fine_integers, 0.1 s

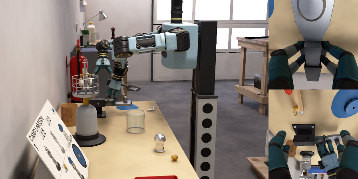R 461 -211 177, -1 42 -91, -100 -4 0, 112, tips 19 -66 131, 19 66 131, -19 66 131, -19 -66 131. L 416 -64 80, 28 -1 -96, -4 100 -2, 30, tips 19 22 131, 19 -24 131, -19 -24 131, -19 22 131. Base. Camera 369 1998 614, -4 -97 -22, -100 4 0
46096,-21115,17688,-20176,19468,4447,11170,1858,-6587,13115,1857,6571,13121,-1857,6572,13121,-1857,-6575,13119,41589,-6368,7989,-656,28582,-217,2971,1871,2204,13064,1857,-2387,13100,-1857,-2379,13107,-1857,2222,13069,0,0,0

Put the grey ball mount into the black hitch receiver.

46112,-21118,17696,-20176,19465,4451,11170,1858,-6583,13117,1857,6567,13123,-1857,6567,13123,-1857,-6567,13123,41516,-6347,8016,-656,28602,-216,5203,1871,3804,13064,1857,-3887,13100,-1857,-3879,13107,-1857,3822,13069,3,-2,0
